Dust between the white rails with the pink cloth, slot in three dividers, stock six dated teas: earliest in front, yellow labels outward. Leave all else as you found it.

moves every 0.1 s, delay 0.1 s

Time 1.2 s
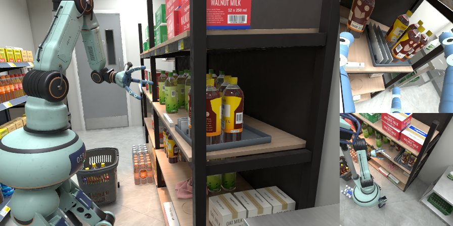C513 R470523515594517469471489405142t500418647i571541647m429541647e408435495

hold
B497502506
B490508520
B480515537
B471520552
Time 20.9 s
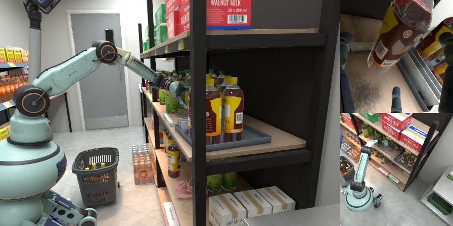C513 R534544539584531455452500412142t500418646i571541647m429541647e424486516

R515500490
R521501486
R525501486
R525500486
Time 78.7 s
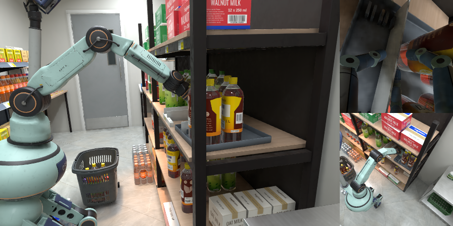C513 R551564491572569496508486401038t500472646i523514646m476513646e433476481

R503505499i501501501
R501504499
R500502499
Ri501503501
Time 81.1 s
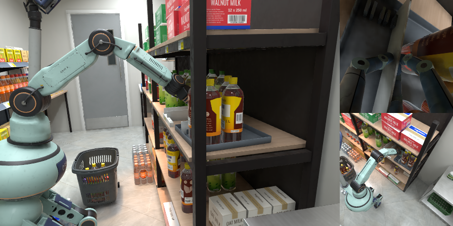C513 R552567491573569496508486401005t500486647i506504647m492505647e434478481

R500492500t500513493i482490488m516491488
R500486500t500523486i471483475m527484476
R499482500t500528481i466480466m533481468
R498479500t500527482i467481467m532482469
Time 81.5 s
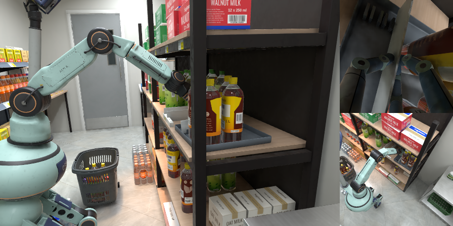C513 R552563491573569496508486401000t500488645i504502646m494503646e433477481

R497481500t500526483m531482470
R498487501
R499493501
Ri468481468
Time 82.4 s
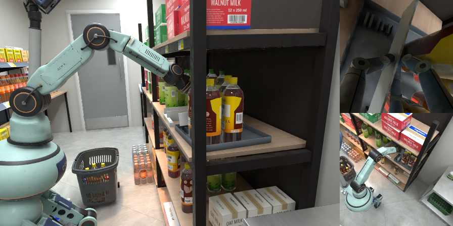C513 R551555492573569496509486401000t500489645i504502646m494503645e430472481

R491498518
R488499528501499502500
R485501537502499503500
R484503542502499503500
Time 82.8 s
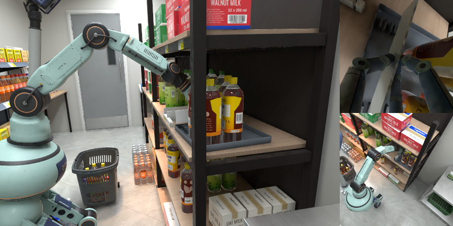C513 R547555502570571498510488401000t500489645i504502646m494503645e428471484

R484504544502499503500
R485505540501499502500
R488506534501499502500
R492505523
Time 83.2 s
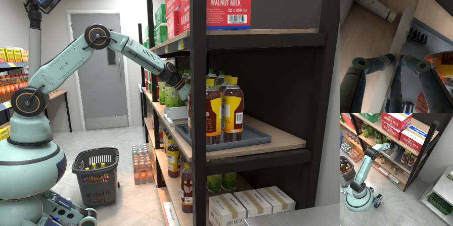C513 R540557520568573501511490401000t500489645i504502646m494503645e426471491

R496503512
R498501506
R499500502
hold
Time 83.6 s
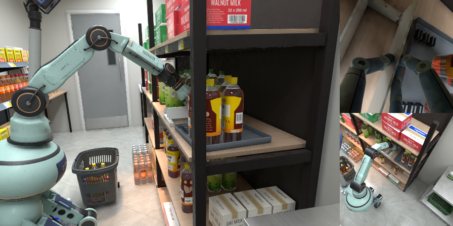C513 R539558525567574501512491401000t500489645i504502646m494503645e426472494

hold
R501500499500499501500
R501501499500499502500
R502501498500500503500
R503502498499500503500
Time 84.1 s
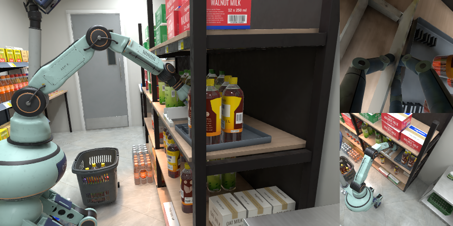C513 R539559525566575502513491401000t500489645i504502646m494503645e426472493

R502503499
R501504500500500501500
R501505500
R501506500
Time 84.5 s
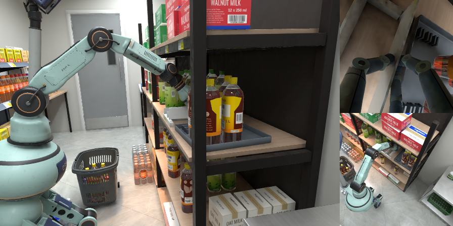C513 R540560524564577501513491401000t500489645i504502646m494503645e428474494

R502505500
R503504501
R504503501
R504503501
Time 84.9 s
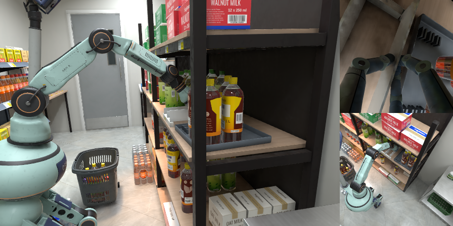C513 R541562524564577501513491401000t500489645i504502646m494503645e429475494

R502503500501500498500
R500505500501500497500
R499507499500500498500
R498508500500500499500
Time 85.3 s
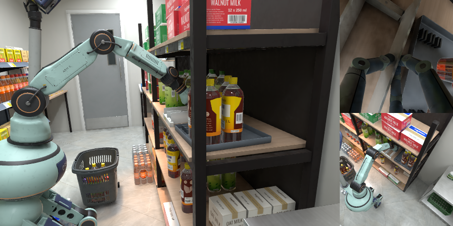C513 R542564524566575502513492401000t500489645i504502646m494502645e429476494

R498509500
R499513500500500500500
R499515499
R499515499
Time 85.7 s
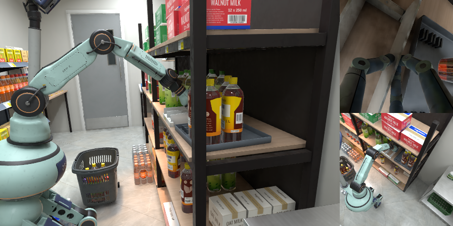C513 R541565525568573503513492401000t500489645i504502646m495503645e430476494

R499515499
hold
hold
R499513499
R499511499
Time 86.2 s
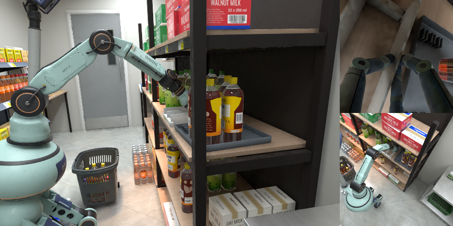C513 R541565525568573503513492401000t500489645i504502646m495503645e430476494

R499506499
R500502499
R499501499
R498501499
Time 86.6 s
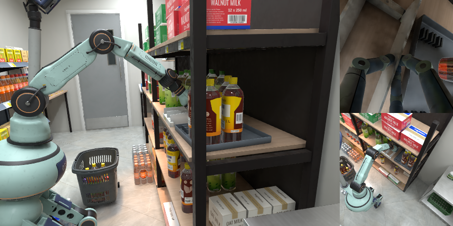C513 R541565525567574503513492401000t500489645i504502646m494503645e429476494

R497501500
R497501500
R498502501
hold
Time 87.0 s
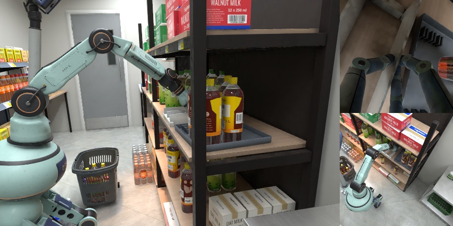C513 R540565524567574502513492401000t500489645i504502646m494503645e429475494

R499502501
R499503501
R499504501
R499505501
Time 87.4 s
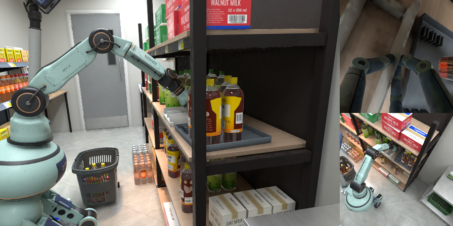C513 R540565525567574502513492401000t500489645i504502646m494503645e429475494

R500507501
R500509500
R501512500
R501514500
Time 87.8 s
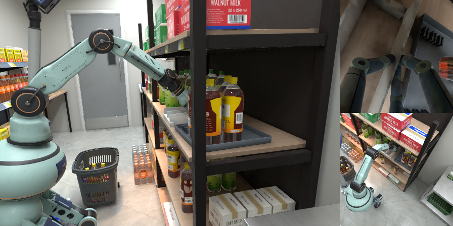C513 R540565525568574502513492401000t500489645i504502646m495503645e429475494

R501515500
R501516500
Rm530482471
hold
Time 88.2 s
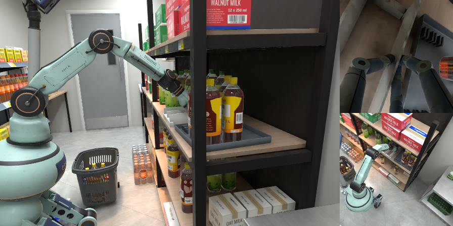C513 R540565525568573503513492401000t500489644i504503646m495503645e429476494

hold
R502513500
R501511500
R501506500
R501502500
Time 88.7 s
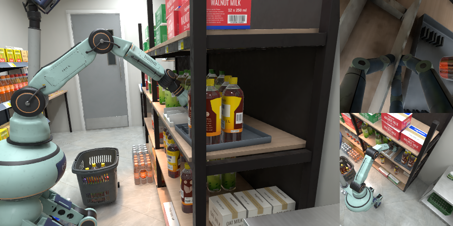C513 R540565525568574503513492401000t500489645i504503646m495503645e429476494

R501500500
R500498500
R500498500
hold
